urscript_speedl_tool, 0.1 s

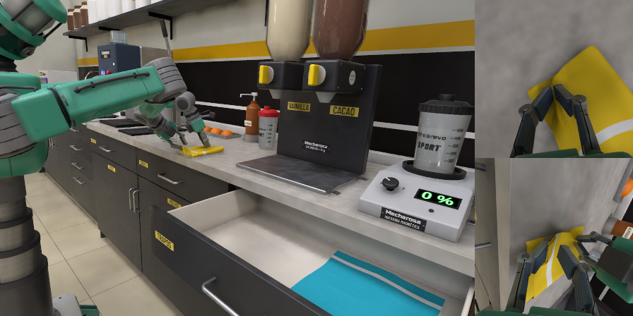R -225 258 1190, 53 67 53, 48 -74 47, 14. L -127 269 1262, 42 89 19, 41 0 -91, 3. Base. Camera 1188, 1 25 97, 100 -4 0

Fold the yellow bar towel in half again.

speedl(in_tool([0.001, -0.055, -0.077, 0.00, 0.00, 0.00]), a=5) # right
rq_move(223) # right
speedl(in_tool([0.011, -0.006, -0.007, 0.00, 0.00, 0.00]), a=5) # left
rq_move(199) # left
set_base([0.000, 0.000, 0.00])
